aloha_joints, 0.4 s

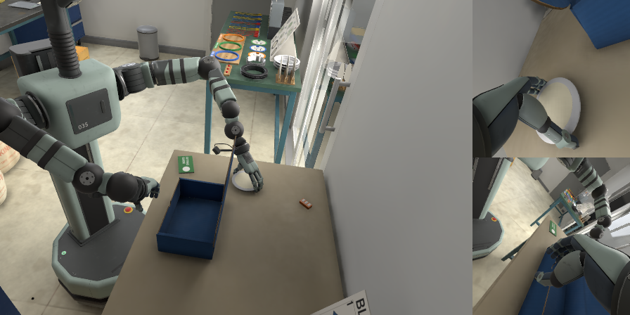R joints 127 19 27 82 -18 -65 -93, 490 -81 943, -4 8 -100, -44 89 9, 40, tips 13 12 104, 18 65 105, 3 66 105, -11 66 102. L joints 107 53 58 92 38 9 -61, 591 294 828, 2 0 -100, -99 16 -2, 81, tips 12 20 98, 18 -99 98, 3 -99 100, -11 -97 98. Torso joints 654. Base. Camera 1037 -448 1628, -44 65 -62, 78 61 9
[1.868, 0.925, 1.011, 1.605, 0.663, 0.162, -1.070, 1.00, 0.012, 0.020, 0.098, 0.018, -0.099, 0.098, 0.003, -0.099, 0.100, -0.011, -0.097, 0.098, 2.220, 0.326, 0.465, 1.432, -0.318, -1.134, -1.629, 0.50, 0.013, 0.012, 0.104, 0.018, 0.065, 0.105, 0.003, 0.066, 0.105, -0.011, 0.066, 0.102, 0.654, 0.000, 0.000, 0.000]

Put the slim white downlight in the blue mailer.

[1.913, 1.027, 1.012, 1.898, 0.793, 0.401, -0.819, 1.00, 0.013, 0.018, 0.099, 0.018, -0.095, 0.100, 0.003, -0.098, 0.100, -0.010, -0.095, 0.099, 2.219, 0.325, 0.465, 1.431, -0.318, -1.134, -1.629, 0.50, 0.013, 0.012, 0.104, 0.018, 0.065, 0.105, 0.003, 0.066, 0.105, -0.010, 0.066, 0.102, 0.655, 0.000, 0.000, 0.000]
